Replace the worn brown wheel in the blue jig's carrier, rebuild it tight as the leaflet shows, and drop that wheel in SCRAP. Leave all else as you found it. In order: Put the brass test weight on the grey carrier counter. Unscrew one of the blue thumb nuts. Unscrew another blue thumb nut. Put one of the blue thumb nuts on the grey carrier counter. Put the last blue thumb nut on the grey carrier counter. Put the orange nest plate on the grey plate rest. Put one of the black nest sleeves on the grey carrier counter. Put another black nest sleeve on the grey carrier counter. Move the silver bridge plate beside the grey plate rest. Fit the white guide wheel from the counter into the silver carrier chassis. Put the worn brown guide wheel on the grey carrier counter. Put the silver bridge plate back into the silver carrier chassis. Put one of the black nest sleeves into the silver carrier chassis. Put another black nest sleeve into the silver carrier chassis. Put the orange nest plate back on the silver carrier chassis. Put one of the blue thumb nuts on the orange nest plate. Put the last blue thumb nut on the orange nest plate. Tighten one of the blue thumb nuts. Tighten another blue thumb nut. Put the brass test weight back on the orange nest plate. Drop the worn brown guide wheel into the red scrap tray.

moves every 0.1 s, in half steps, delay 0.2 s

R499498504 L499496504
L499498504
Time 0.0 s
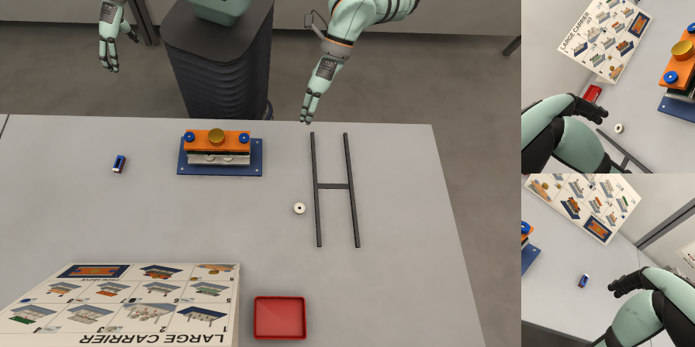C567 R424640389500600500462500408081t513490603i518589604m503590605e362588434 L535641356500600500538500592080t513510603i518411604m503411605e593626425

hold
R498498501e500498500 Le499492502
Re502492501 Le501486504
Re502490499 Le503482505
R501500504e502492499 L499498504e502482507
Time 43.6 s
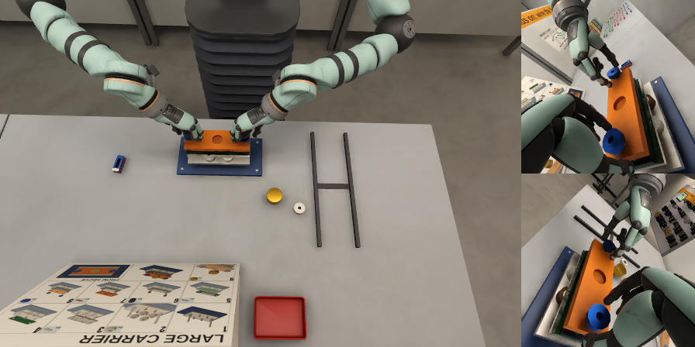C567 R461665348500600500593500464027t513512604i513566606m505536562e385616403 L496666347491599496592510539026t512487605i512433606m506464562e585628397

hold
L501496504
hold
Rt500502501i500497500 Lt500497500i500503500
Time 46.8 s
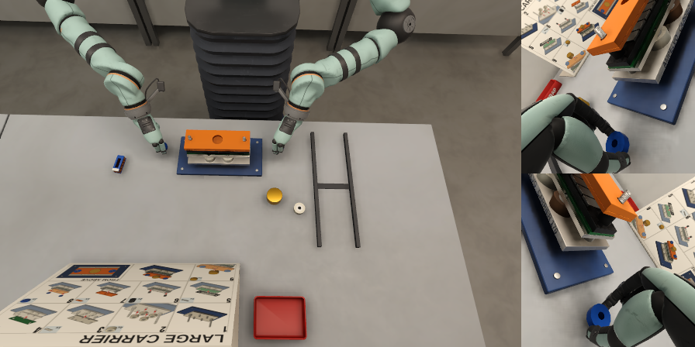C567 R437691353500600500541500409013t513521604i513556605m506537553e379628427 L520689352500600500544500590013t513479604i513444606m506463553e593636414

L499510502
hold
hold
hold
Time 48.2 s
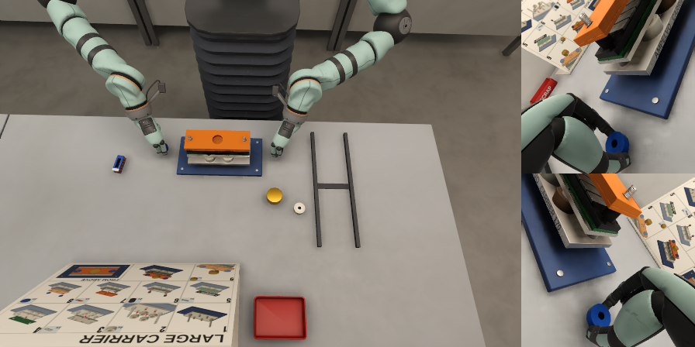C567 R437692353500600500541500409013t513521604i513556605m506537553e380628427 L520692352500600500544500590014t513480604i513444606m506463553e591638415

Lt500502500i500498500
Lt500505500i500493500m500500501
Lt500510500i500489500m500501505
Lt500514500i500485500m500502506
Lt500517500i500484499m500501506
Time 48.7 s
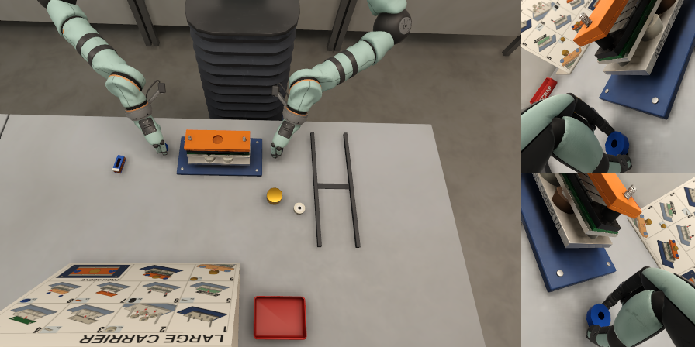C567 R437692353500600500541500409013t513521604i513556605m506537553e380628427 L520693352500600500544500590019t513483604i513440606m506463553e591638415

Lt500513500i500487499m500500505
Lt500507500
hold
hold
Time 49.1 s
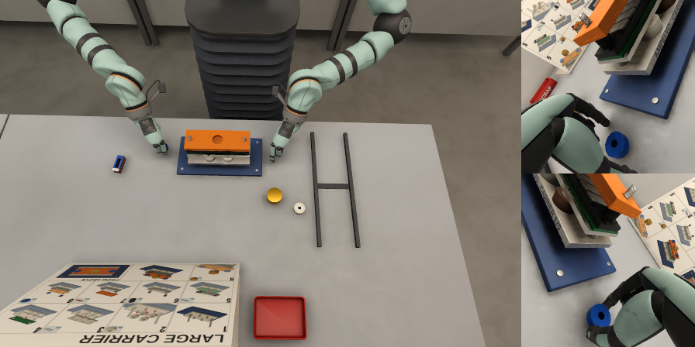C567 R437692353500600500541500409013t513521604i513556605m506537553e380628427 L520693352500600500544500590044t513500605i513422605m506464560e591638415

hold
Lm500500501
L499494502
L499474502
L501448502
Rt502510498m500500499 L500422500500496500500
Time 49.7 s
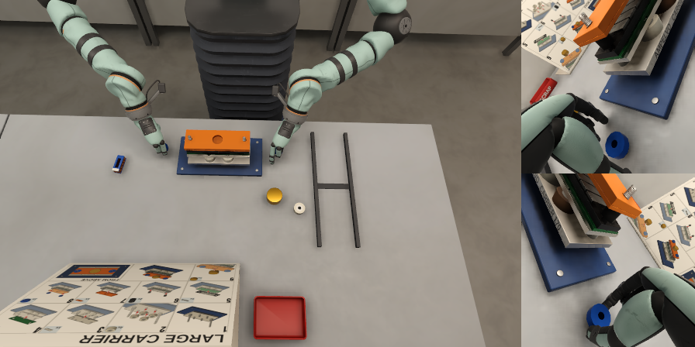C567 R437692353500600500541500409013t513521604i513556605m506537553e380628427 L520692352500600500544500590048t513502605i513419605m506464562e591638415

L492402500501492498500
L473390499501490498500
L453390496500486500500
L425414493500476500500
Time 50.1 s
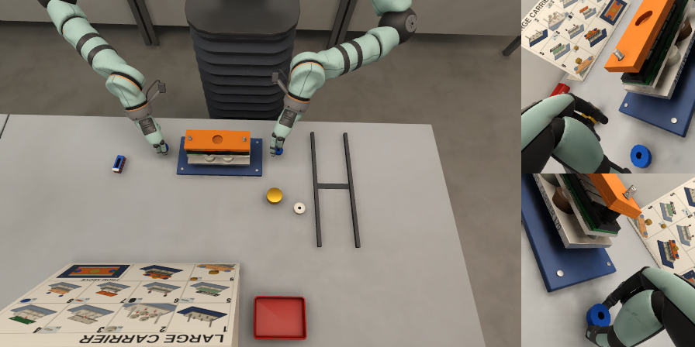C567 R437692353500600500541500409013t514521604i513556605m506537553e379628427 L519676352500600500541500591048t513502605i513419605m506464562e593635411

L399440492500466500500e379512443
L383468490501462498500
L379494489501464498500
L392512492498474499500
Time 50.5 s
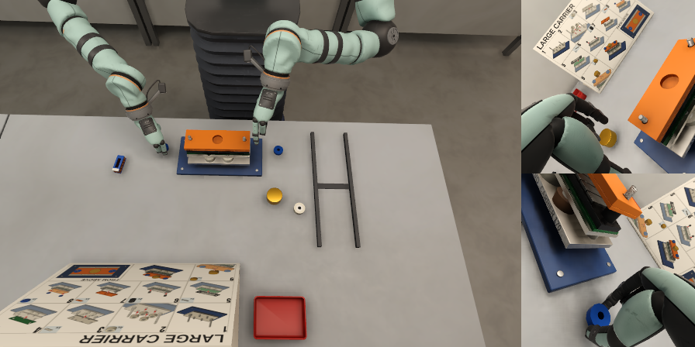C567 R437692353499600500541500409013t514521604i513555605m506537553e380628427 L504658350500600500524500597048t513502605i513419605m506464562e575636400

L416524496498482501500
L455532498498490501500
L487534501e493496496
L499522502
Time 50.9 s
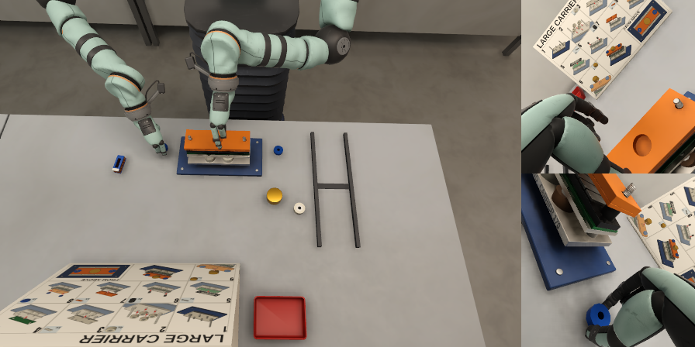C567 R436693353500600500541500409013t514521604i513555605m506537553e380628427 L480660347501600501503499600048t513502605i513419605m506464562e548637397

hold
hold
L501498502
L501500502t500498500i500502501
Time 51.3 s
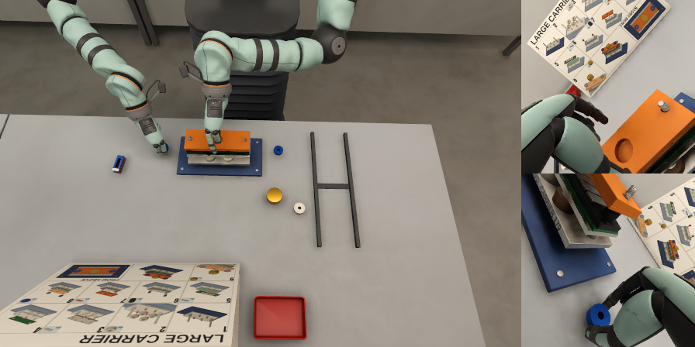C567 R437692353500600500541500409013t514521604i513555605m506537553e380628427 L478665347500600500502500600048t513502605i513419605m506464562e547636396

L503508503t500497500i500505501
L505516503t500499500i500502500
L505518503t500499500i500503500
L503514503t500494500i500506500m500500498
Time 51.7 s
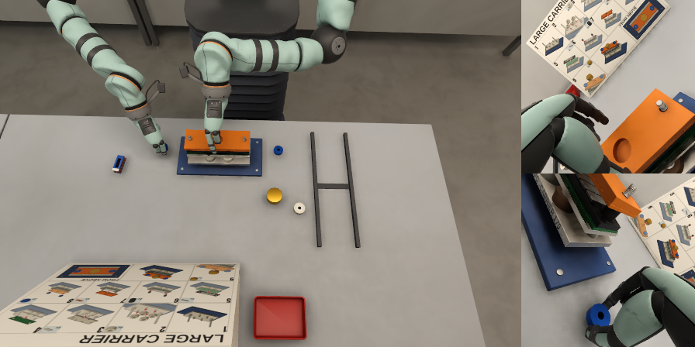C567 R436692353500600500541500409013t514521604i513555605m506537553e380628427 L478666347500600500502500600046t513501605i513421606m506464562e548637397

L501508502t500500499i500498500m499500500
Lt500501500i500497500
hold
Lt500502500
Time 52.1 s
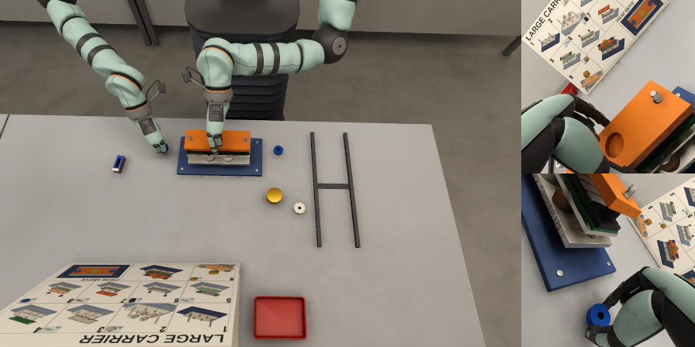C567 R437692353500600500541500409013t514521604i513555605m506537553e380628427 L478670347500600500502500600040t513497605i513425606m505464561e548637397

hold
Rt500511498i501489497
L503496503
hold
hold
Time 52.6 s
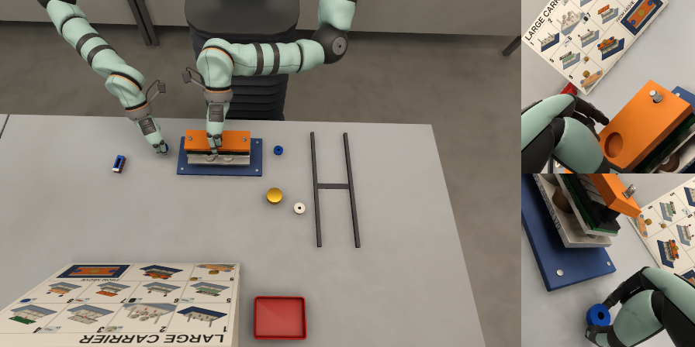C567 R437692353500600500541500409013t514521604i513555605m506537553e380628427 L478670347500600500502500600045t513500604i513421606m505464562e549637397

Lt500497500i500501500
Lt500495500i500503500
Lt500495500
Lt500496500i500503500
Lt500496500i500503500
Lt500496500i500503500
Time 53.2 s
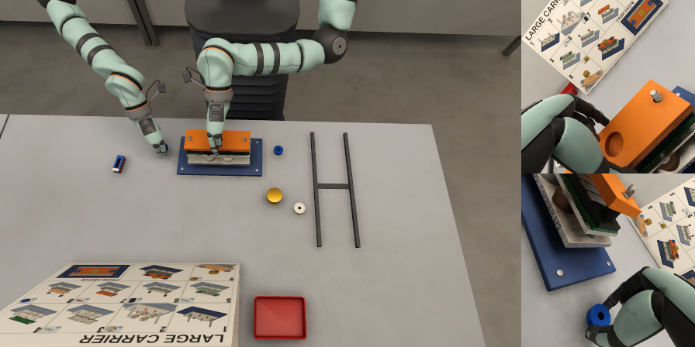C567 R437692353500600500541500409013t513521605i513555605m506537553e380628427 L479670347500600500502500600039t513496604i513424606m505464562e549637397

Lt500496500i500503500
Lt500500501i500504500
Lt500501500i500499500
Lt500493500i500506500m501500499
Lt501484498i501514499m501500497
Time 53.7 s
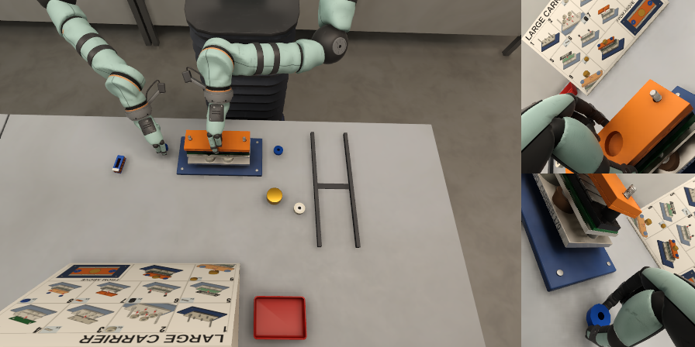C567 R437692353500600500541500409013t513521605i513555605m506537553e380628427 L479670347500600500502500600036t513494605i513427606m505464562e549637397

Lt501478497i501521498
L501494502m500500497
L502488501t501478497i502522497m500500497
Rt499511497 L504480501
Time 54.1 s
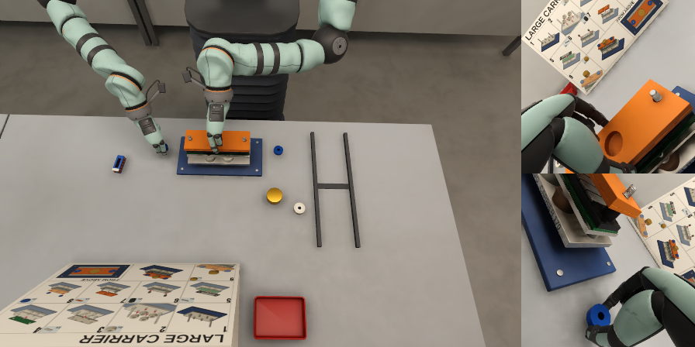C567 R437692353500600500541500409013t513521605i513555605m506537553e380628427 L479670348500600500502500600032t513491605i512429606m506464560e549637397

L503476503i502521497m500500497
L501474502
L504474501
R503496503 L506470502m500500498e498492493
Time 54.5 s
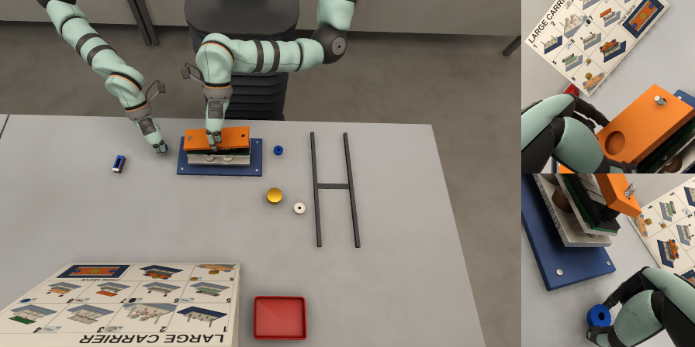C567 R436693353500600500541500409013t512521604i513555605m506537553e380628427 L478667348500600500502500600032t514492605i513429606m506464556e548637397

L510466503t501478496i502521496e500492492
L516468500t501486496i502515496m500499498
L537474491t499509502i499493502m500500501
L536486491t499507503i498495503m500500508
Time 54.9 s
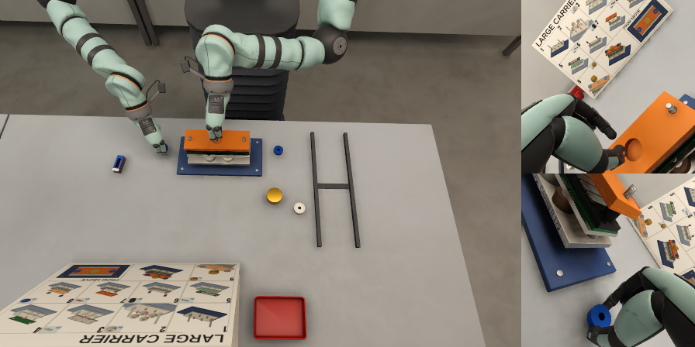C567 R437692353500600500541500409013t512521604i513555605m506537553e380628427 L480661347500600500502500600000t514470602i514450602m506464554e548636396

L518496496t499506503
Rt502511498
Lt500497501i500503501
Lt499496501
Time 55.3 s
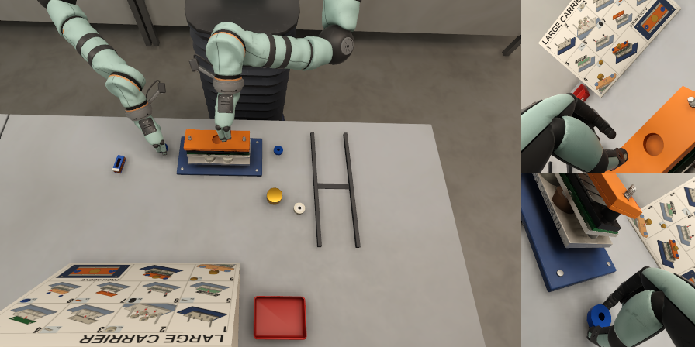C567 R437692353500600500541500409013t512521604i513555605m506537553e380628427 L485659346500600500502500600007t513475604i513446605m506464561e552637396

Li500504500
Lt500495500i501506500
Lt500494500i501506500
Lt500494500i501506500
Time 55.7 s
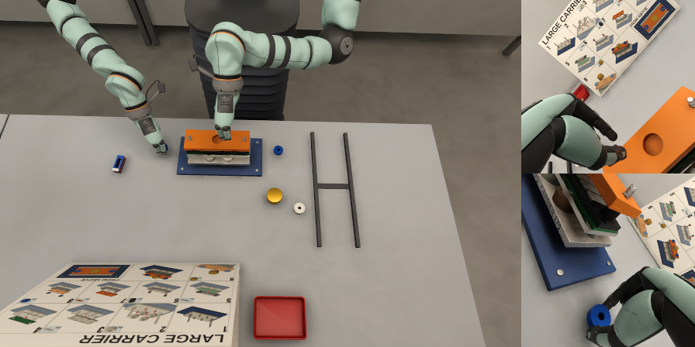C567 R436692353500600500541500409013t512521605i513555605m506537553e380628427 L485659346500600500502500600001t512471605i513450606m506464562e552637396

Lt500504500i499496500
Lt500512499i499489499
Lt500517499i499483499
Lt500519500i499481500
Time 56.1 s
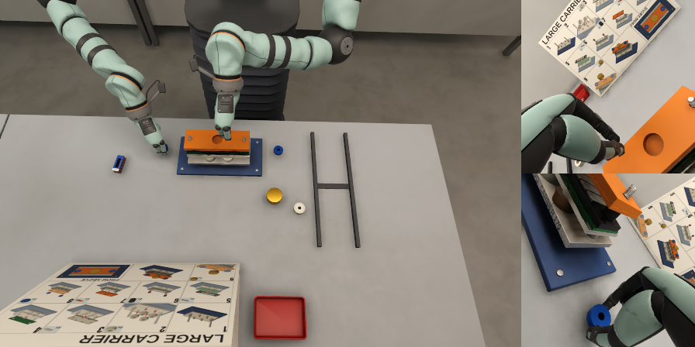C567 R437692353500600500541500409013t512521605i513555605m506537553e380628427 L485659346500600500502500600000t513468605i513453606m506464562e552637396

Lt500520500i500481500
Lt500520500i500482500
Lt500516500i500486500
hold
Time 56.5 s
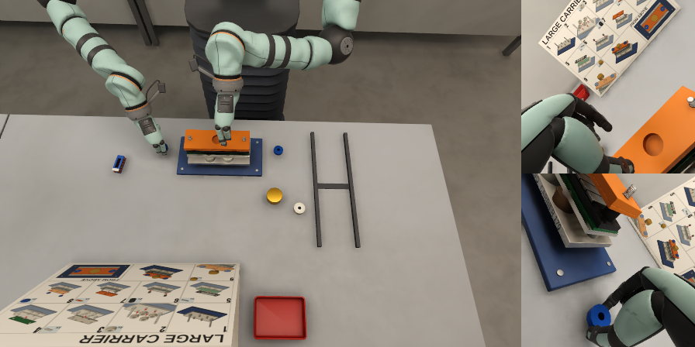C567 R437692353500600500541500409013t512521605i513555605m506537553e380628427 L485659346500600500502500600030t513490605i513430606m506463562e552637396

Lt500504500
hold
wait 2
L499498502
L488502505
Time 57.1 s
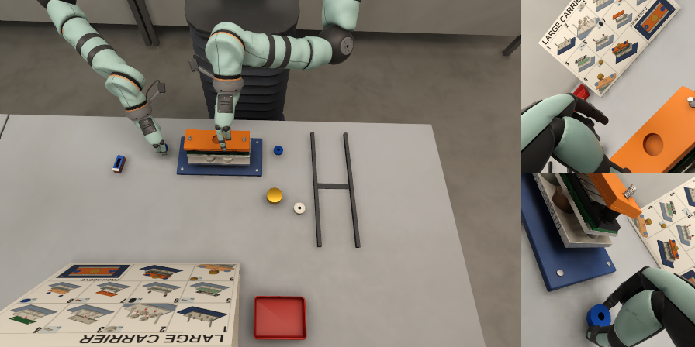C567 R437692353500600500541500409013t512521605i513555605m506537553e380628427 L485659346500600500502500600049t513503605i512419606m506463562e552637396

L477508508
L475516510
L479520509
L490520506
